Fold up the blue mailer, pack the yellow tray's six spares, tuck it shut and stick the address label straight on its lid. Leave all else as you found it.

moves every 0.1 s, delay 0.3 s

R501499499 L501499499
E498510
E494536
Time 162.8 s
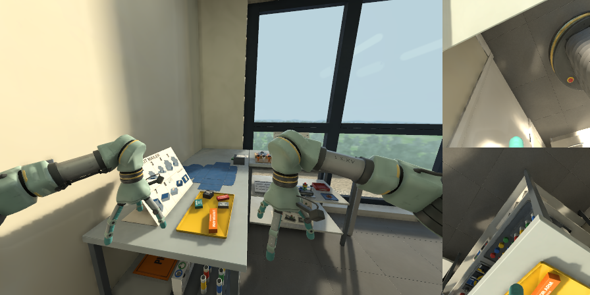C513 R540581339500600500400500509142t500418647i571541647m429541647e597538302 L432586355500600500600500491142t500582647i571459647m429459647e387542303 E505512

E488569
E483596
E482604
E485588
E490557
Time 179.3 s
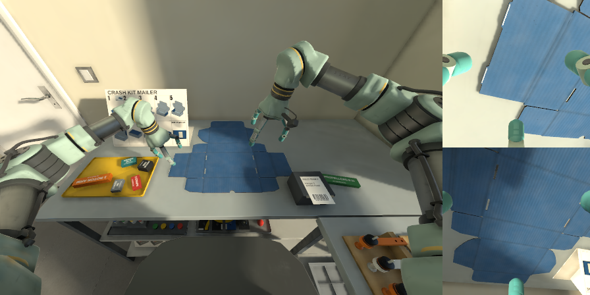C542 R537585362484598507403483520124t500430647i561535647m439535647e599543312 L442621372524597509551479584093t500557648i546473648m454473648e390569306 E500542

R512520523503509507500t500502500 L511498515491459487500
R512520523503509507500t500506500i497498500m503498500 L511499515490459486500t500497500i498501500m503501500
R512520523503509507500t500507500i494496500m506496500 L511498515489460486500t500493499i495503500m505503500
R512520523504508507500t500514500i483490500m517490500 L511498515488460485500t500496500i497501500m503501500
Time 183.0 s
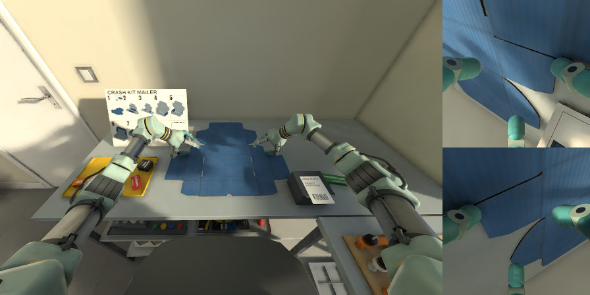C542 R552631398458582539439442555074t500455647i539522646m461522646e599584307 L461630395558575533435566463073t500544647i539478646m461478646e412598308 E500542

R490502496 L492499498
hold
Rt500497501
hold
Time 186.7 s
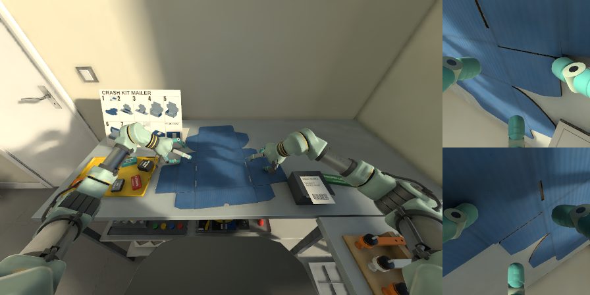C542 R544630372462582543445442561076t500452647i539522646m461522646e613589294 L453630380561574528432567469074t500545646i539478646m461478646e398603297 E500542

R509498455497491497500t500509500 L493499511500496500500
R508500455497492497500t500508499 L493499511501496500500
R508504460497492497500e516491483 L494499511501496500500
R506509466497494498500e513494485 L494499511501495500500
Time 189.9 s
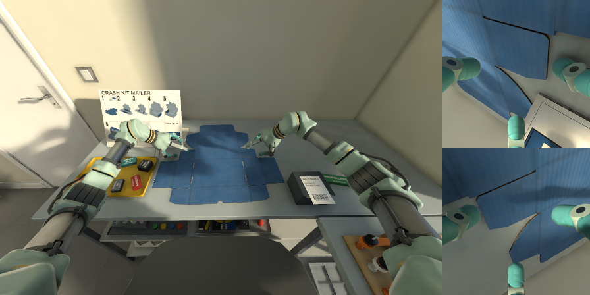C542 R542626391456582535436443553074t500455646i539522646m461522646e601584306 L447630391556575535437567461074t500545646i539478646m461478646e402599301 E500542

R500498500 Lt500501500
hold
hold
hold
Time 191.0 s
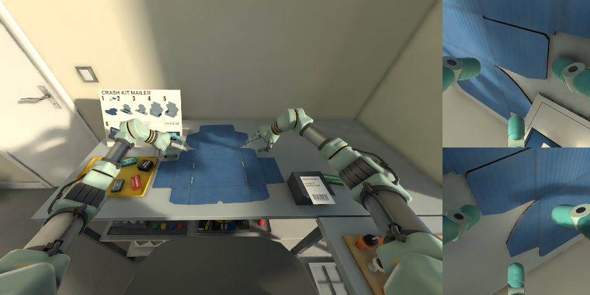C542 R542625396456582537437443552074t500455646i539522646m461522646e596582310 L447630391557575535437567461073t500545647i539478646m461478646e402599301 E500542

R500499498
R500502497 L501499496
R500507496 L503499494500499500500t500501501
R500513494 L504500490
R499516492 L506500488
R498513488 L506500487
R496507486500499500500 L506499487
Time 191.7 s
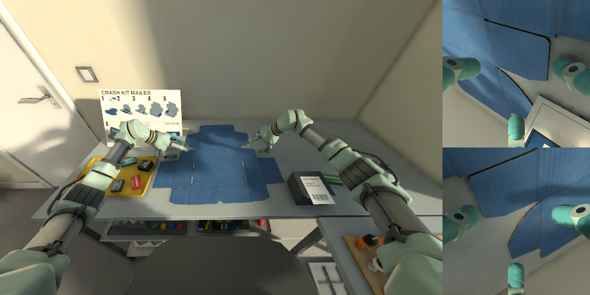C542 R542627396456582537437443553074t500455646i539522646m461522646e596583309 L447630390556575536437567460073t500545647i539478646m461478646e401600301 E500542

R496501484 L504499488500501500500t500503500e501506496
R497500483 L503499488499502501500
R499499483 L502500488499503501500t500503500
R499499483t500499501 L502500486498503502500t500503500
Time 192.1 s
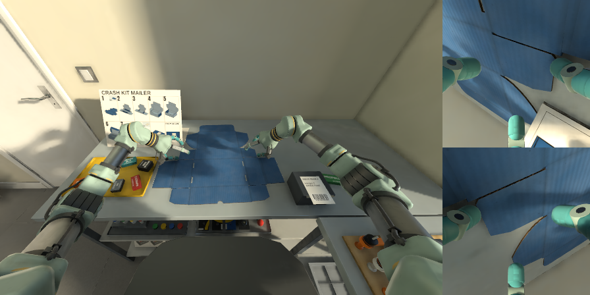C542 R541631392456582537437443552073t500456646i539522646m461522646e597586307 L449630386556575536437566460073t500544647i539478646m461478646e400602298 E500542

R499499482500499500500e510501493 L502500484498502502500
R499499480500498500500t500498501e511500493 L502500482498501503500t500504500
R499499477500495501500 L502500480498500503500
R499499475500493501500 L501500480498500503500
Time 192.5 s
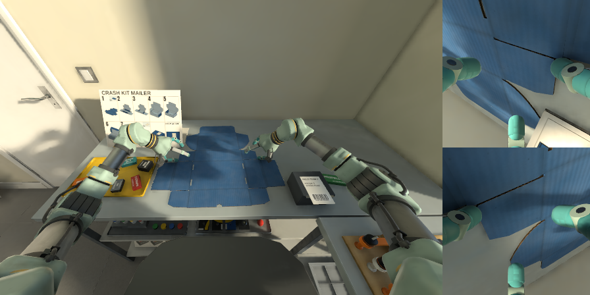C542 R541631387456582536436443552073t500456646i539522646m461522646e601587305 L450631382556576533434565461073t500544647i539478646m461478646e399603297 E500542

R499500473500492501500t500497500 L501501480498500503500
R498500473500492500500 L501501480498500503500
R499500476500493500500 L501501482498500503500
R499500479500493500500 L501500484
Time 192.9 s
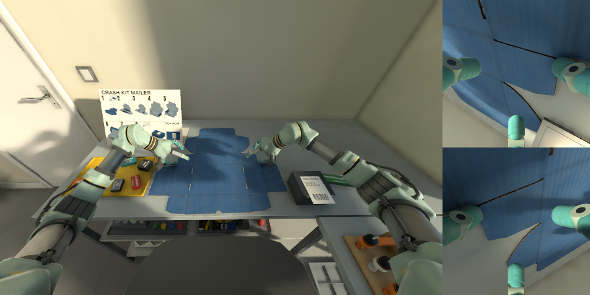C542 R540631380454582534434443548073t500456647i539522646m461522646e606587301 L450630376553579531432561460074t500545646i539478646m461478646e396603294 E500542

R499500484t500496500 L501500488498500501500
R499500488499496500500 L501500491499500501500
R499499493
Lt500503501
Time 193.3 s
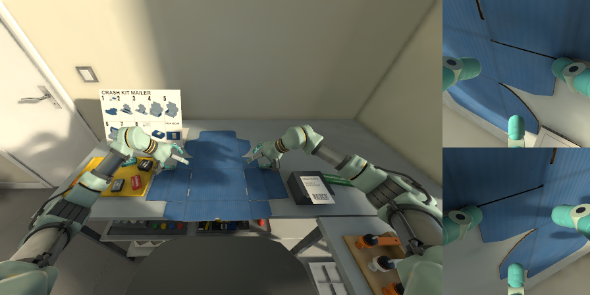C542 R540631373452582531430443543073t500456647i539522646m461522646e610588298 L450631371550581530430558459074t500545646i539478646m461478646e393604292 E500542

Rt500496501 L500500498
R500500499
hold
B499500500
R500500499 B490500500
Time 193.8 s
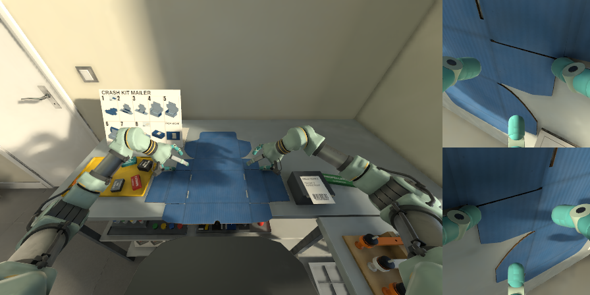C542 R539631370451582528429443541074t500455647i539522646m461522646e611587297 L450631369549582529429557459073t500544647i539478646m461478646e392604291 E500542

B475500500
Rt500495500 Lt500505500 B460499500
R499498491501500501500t500493501 Lt500507501 B452499500
Rt500493501 Lt500507501 B454500500
Rt500494501 B465500499
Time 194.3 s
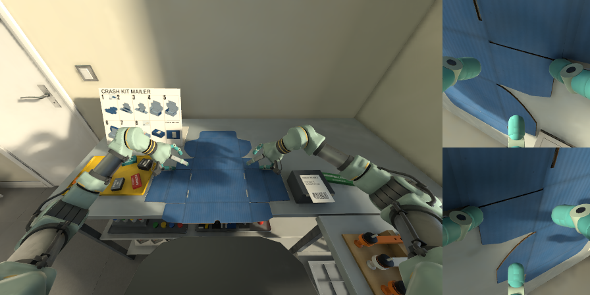C543 R540631369451582528428443541072t500458646i539522646m461522646e611587294 L450631368549582529429557459072t500542646i539478646m461478646e392603288 E500542

Rt500498500 L500502505 B483500499
Rt500502500 Lt500499499
Rt500503499 Lt500497499
Rt500502500 Lt500498500
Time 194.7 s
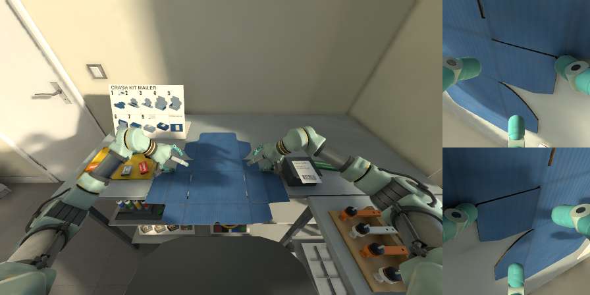C542 R539630370450582529429442540077t500451647i539522646m461522646e611588300 L450630370549582530429557459076t500549647i539478646m461478646e392604294 E500542

R500499497
hold
Rt500497501
hold
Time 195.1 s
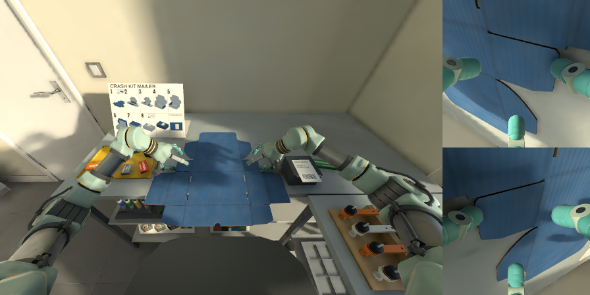C542 R540631370450582528429443541072t500457646i539522646m461522646e611587296 L450631369549582529429557458073t500544646i539478646m461478646e392603291 E500542

Rt500497500
Lt500502500
hold
hold
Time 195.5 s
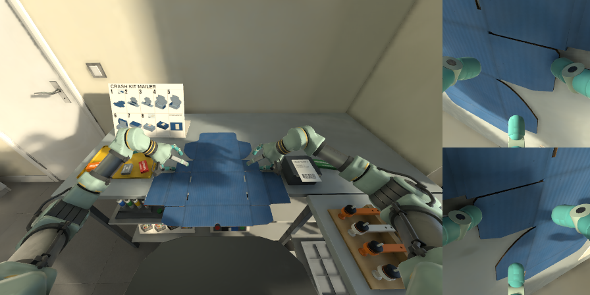C542 R539631370450582528429443540073t500456647i539522646m461522646e611588297 L450631369549582529429557459073t500544647i539478646m461478646e392604291 E500542

R500492499t500497501 L500492499t500503501
R500485498 L500485498t500502501m500500501
R501474493500499500500 L499474493500501500500
R503469485500498500500 L498469484500502500500
R507474468500495499500t500507499i492496499m508496499 L494474468500505501500t500494499i493504500m508504499
R509485453500493499500t500504499i497498500m503498500 L492485452500507501500t500496499i497501500m503502499
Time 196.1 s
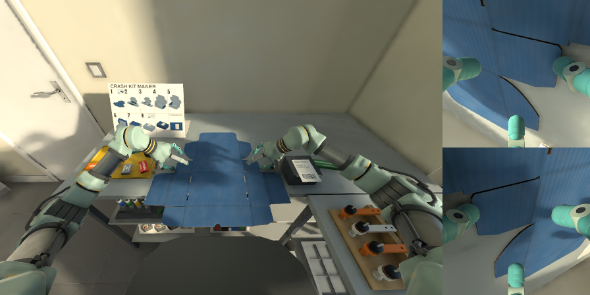C542 R539628369450582528429443540075t500453647i539522646m461522646e611587297 L450628369549582529429557458075t500546647i539478646m461478647e392603291 E500542

R512495442499491498500t500506499i493496499m507496499 L489496441499508502500t500493498i492504499m508504498
R512499438499491498500t500512498i486492497m514492497 L489499438499509501500t500489498i487507497m513507497
R513500438499491498500t500502500i497499500m503499500 L489500438499509502500t500498500i498501500m502501500
R512501439499491499500t500499500i503502501m497502501 L490500438499509501500t500502501m497498501
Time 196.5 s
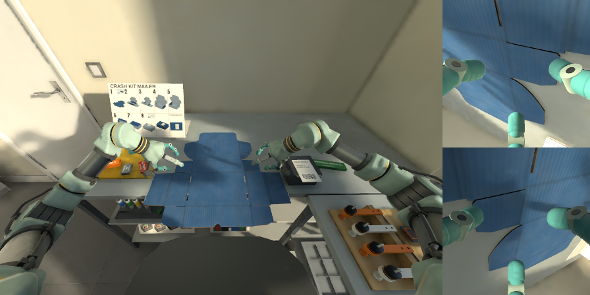C542 R542621358449582526426443536066t500458646i535520646m465520646e617582293 L448621357550583526426556463066t500542646i535480646m465480646e386600288 E500542

R512501439499490499500t500497501 L490500438499509501500t500503502i506497502
R512502440498490499500t500500501m497501501 L490502440498509501500t500500501i502499501m497499501
R511507448499492499500 L490508447499508501500
R508515459499494499500 L492516458499506501500
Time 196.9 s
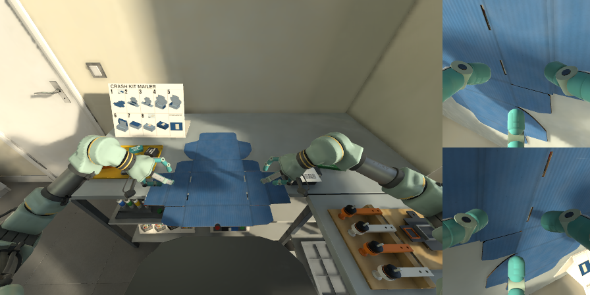C542 R546621337449584520421445529057t500462646i531518646m469518646e627581281 L445621336551584521422555470057t500538646i531482646m469482646e375599275 E500542

R505524475499496499500 L495524474499504501500
R502527489e502506493 L498527489
R501525498e499506499 L500525498
R500519501 L500519501
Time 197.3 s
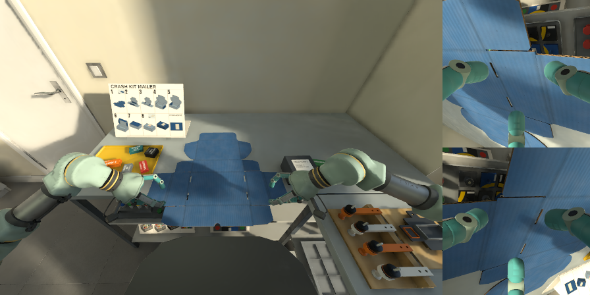C542 R549624322448584515419446522059t500462647i533519646m467519647e634578269 L442624321551584516419554476059t500538647i532481647m467481646e367597261 E500542

R500511500 L500511500
hold
hold
hold
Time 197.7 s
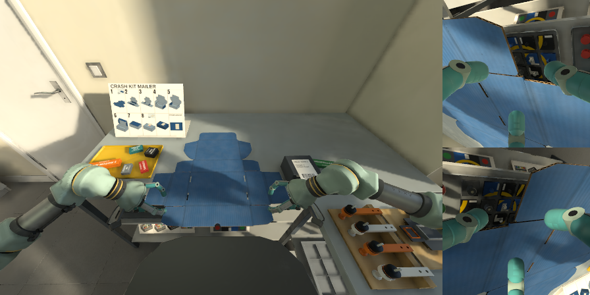C542 R550633319449585513418447521059t500462647i533519646m468519647e635580267 L441633318551585514418553477059t500538647i532481647m467481646e368599257 E500542

hold
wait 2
R500499505 L500498505
R500498510 L500498511
R500499514 L500499514
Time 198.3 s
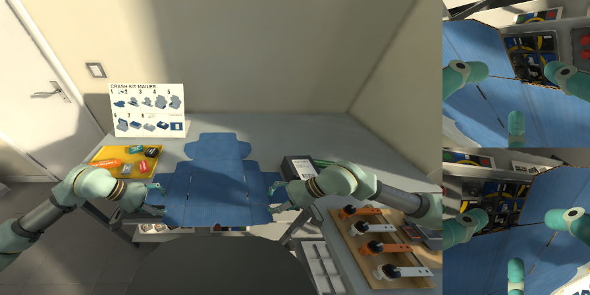C542 R550634319449585513418447521059t500462647i533519646m468519647e635581267 L441634318551585514418553477059t500538647i532481647m467481646e368600257 E500542

R500499513 L500499513
R500499509 L500499510
R500498506 L500498507
R500498503
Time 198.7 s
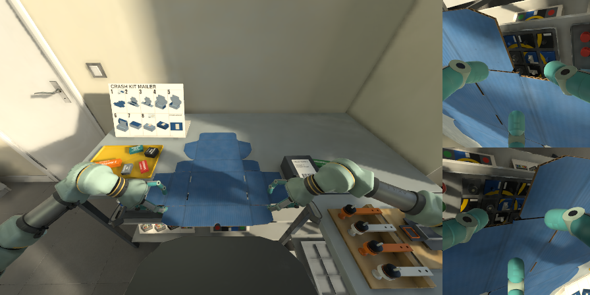C542 R550634322449585513418447521059t500462647i533519646m468519647e634581269 L441634321551585514418553477059t500538647i532481647m467481646e369600259 E500542

hold
hold
hold
hold
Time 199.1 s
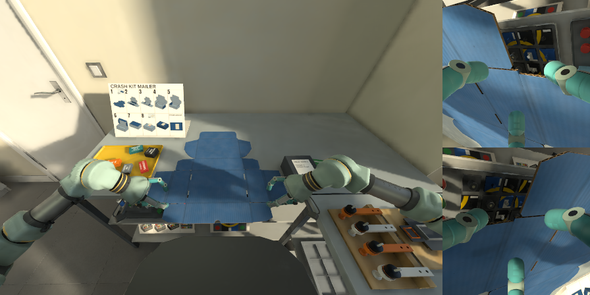C542 R550634325449585513418447521059t500462647i533519646m468519647e633582271 L441634324551585514418553477059t500538647i532481647m467481646e370601261 E500542

hold
L500499499
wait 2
R500493498t500503499i498499500m503499499 L499490498
R498486497t500508498i492495498m509495498 L498481499501500499500t500501500i501500500m500499500
R491478496502499501500t500516495i481489494m519489493 L496471508502500497500
R479477496504499501500t500518495i479487492m521488492 L495469521503500494500i502499500m499499500
R462482497506497502500t500497502i503501502m498501502 L494475537505500490500t500501500
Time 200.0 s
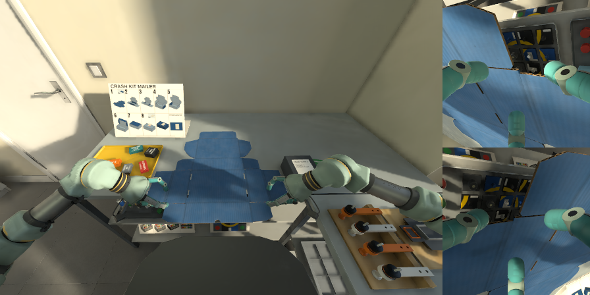C542 R550633325449585513418447521056t500464646i532519646m469518646e633582271 L441633324551585514418553477059t500538647i532481647m467481646e370601261 E500542

R446490498508497502500t500500502i500500502m500500502 L494485547506500488500t500502500i502499500m498499500
R437495499509496503500t500493503i510506505m489506505 L494493553507500486500
R434497499510496503500t500500502i503502503m496502503 L493494555507500486500t500502500i502499500m498499500
R439499499510496503500t500501500i499499500m501500500e462524535 L494494555507500486500
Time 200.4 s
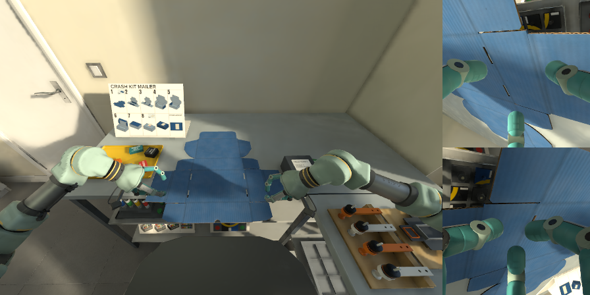C542 R542626325447583516418445517029t500475645i519511643m482510643e631581274 L440623332557580517423560479062t500539647i534481647m466480646e369598265 E500542

R446503498509496503500t500502501i499499501m501500501e464522529 L494494554507500487500t500502500i502499500m498499500e525510530
R465510498506497502500t500504498i495497498m505497498 L495494554507499487500
R482517498t500511496i486493494m513492494 L495494554507499487500t500502500i502499500m498499500
R497519499t500503499i497499499m502498499 L495494554507499487500
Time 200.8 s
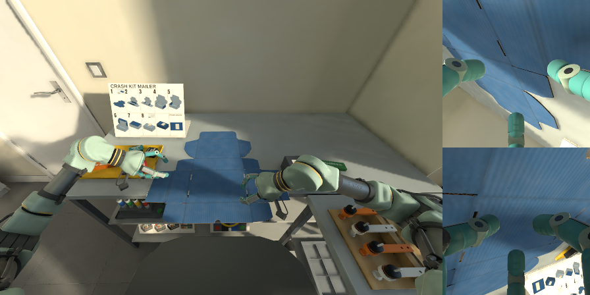C542 R520626324444580522419441507034t500474646i522512646m479512645e620590286 L438621351570568523434573484066t500541647i536480647m465479646e376602272 E500542

R501516499501500500500t500507498i492495497m508495497 L496494554507499487500t500502500i502499500m498499500
R503512499t500495502i505503503m495503503 L496495552507499487500
R503509498t500504499i494496498m506497498 L495495551507499488500t500502500i501499500m498499500
R503507498t500499503i504502504m496502504 L496496544506499490500i501499500
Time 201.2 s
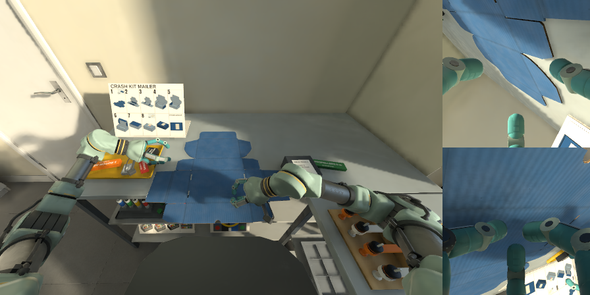C542 R513632324442578524420440503018t500481644i514508643m486508643e613596290 L436620371580554527447584490070t500543647i537479646m463478646e385603284 E500542

R502506498t500504499i494497498m506497498 L497496535505499492500
R502506498t500513494i483490490m517490490 L499497521503499495500
R501506498t500495503i504502502m496502502
R500503499
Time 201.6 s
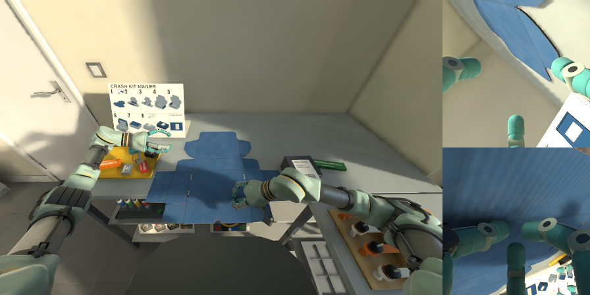C542 R514635324442578525420440502015t500484644i513508645m487508645e613598288 L435618388586539531459591497073t500545647i538478646m461478646e395597298 E500542

Rt500489506 L500498499500500500500
Rt500489505m496503502
Rt500489504 L501498499
Rt500489504
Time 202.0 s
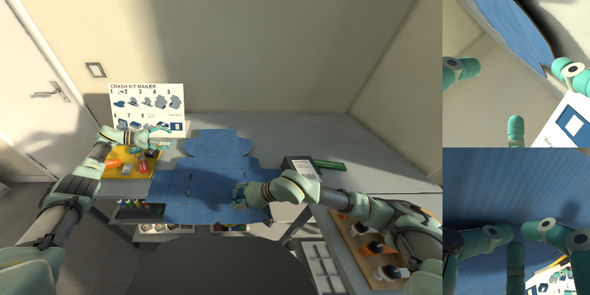C542 R514637324442578525420440502010t500489643i512507645m488506645e614599287 L434618392588536532462593499074t500545647i539478646m461477646e400593304 E500542

Rt500489504
Rt500488504
hold
Rt500489503 L501498497
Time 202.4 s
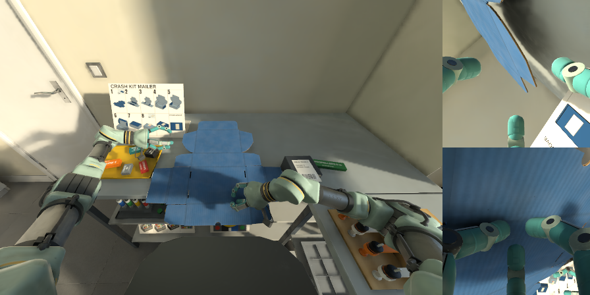C542 R514637324442578525420440502020t500484645i517509647m484509647e614599287 L434618392588536532463593498074t500545647i539478646m461477646e400592305 E500542

L502498497
Rt500490503
hold
Rt500492503
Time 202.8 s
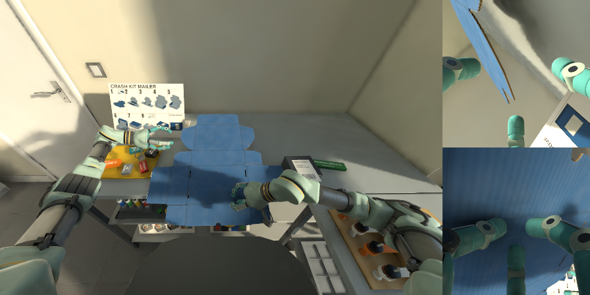C542 R514637324442578525420440502022t500480647i517509647m484509647e614599287 L434618392588536532463593498074t500545647i539478646m461477646e400592305 E500542

Rt500493502
Rt500494502
hold
Rt500495502 L502495497502500500500
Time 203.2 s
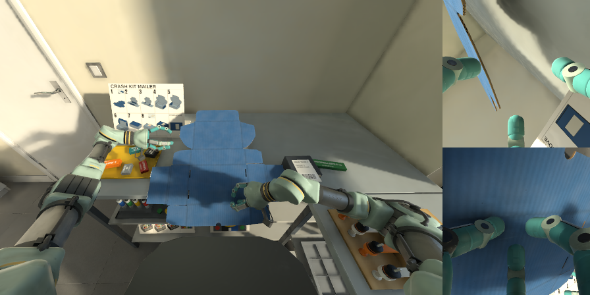C542 R514637324442578525420440502023t500478647i517509647m484509647e614599287 L435618392588536532463593498074t500545647i539478646m461477646e400592305 E500542

L504489493504501499500
Rt500496502 L505484490507501498500
L506481488508502498500
L509484490507502498500
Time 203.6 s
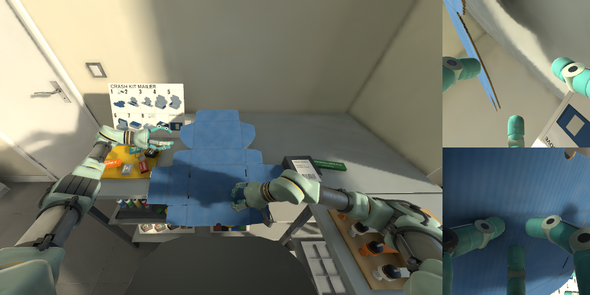C542 R514637324442578525420440502023t500479647i517509647m484509647e614599287 L435617392588536532463593499074t500545647i539478646m461477646e400593304 E500542

Rt500496501 L514490493
L523496495
L532499496
Rt500496501 L538500496e516518499
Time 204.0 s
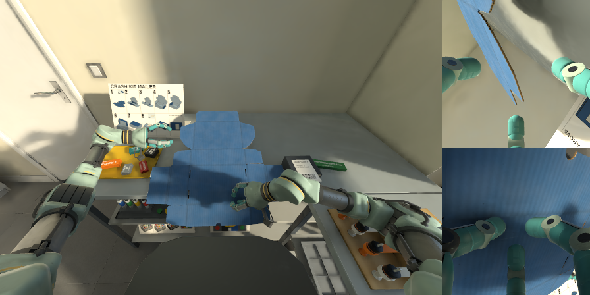C542 R514637324442578525420440502023t500480647i517509647m484509647e614599287 L437611389589531533465593508074t500545647i539478646m461477646e397597300 E500542

L541500496
Rt500496502 L542500496
L542500495
Rt500496502 L537500496
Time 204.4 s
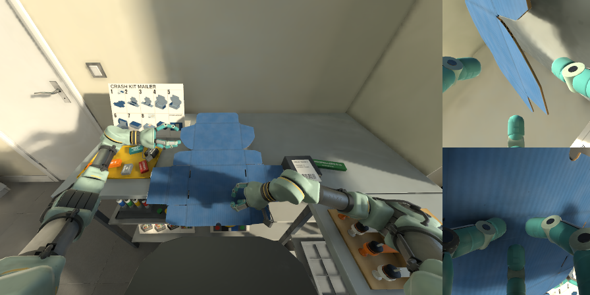C542 R514637324442578525420440502022t500480646i517509647m484509647e614599287 L447611388589531533465593509074t500545647i539478646m461477646e399601299 E500542

L531500496
L520499498
L511500498
hold
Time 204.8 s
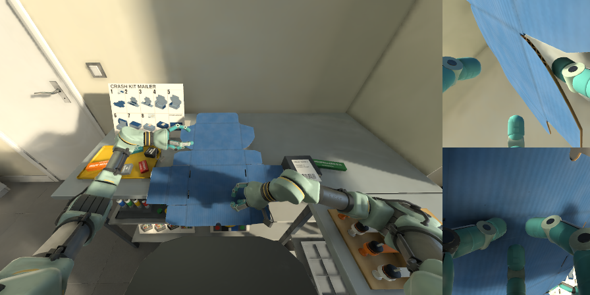C542 R514637324442578525420440502022t500481647i517509647m484509647e613599287 L461612387589530533465593508074t500545647i539478646m461477646e404607298 E500542

hold
hold
hold
hold
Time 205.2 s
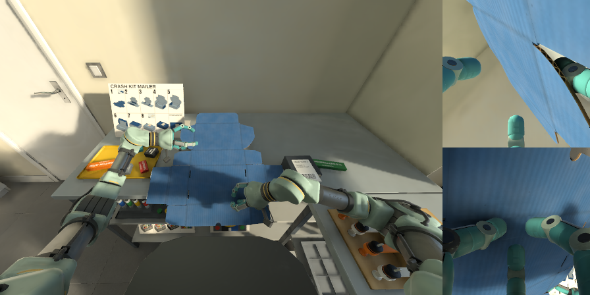C542 R514637324442578525420440502022t500481647i517509647m484509647e613599287 L465612387589530533465593509074t500545647i539478646m461477646e407609298 E500542

hold
L499499499
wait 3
R500491500i501501500m499501500 L501499500499499500500t500499500
R500483500501499500500t500493501i503502500m497502500 L502501500498499500500t500494499i493504499m507504499
R498479501506493496500t500493501m497502500 L503502500496498500500t500499500i497502500m503502500
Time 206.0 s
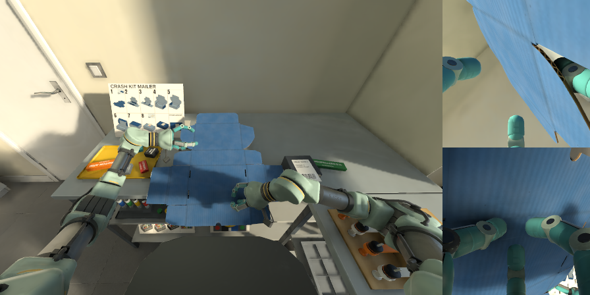C542 R514637324442578525420440502022t500481647i517509647m484509647e613599287 L465612387589530533465593508074t500545647i539478646m461477646e407609298 E500542

R496482500511487491500t500498499i503502500m497502500 L503502500496498500500t500501500i496502500m504502500
R494489500516480485500t500500499i503502500m497502500e488477527 L503502499496498500500t500498500i498501500m502501500
R492495500518477482500t500499499i504502500m496502500e485476530 L502502500496499500500t500488498i488507497m512507497
R492499501519475481500t500498500i504502500m496502500 L502502500496499500500t500479495i478512493m522513493
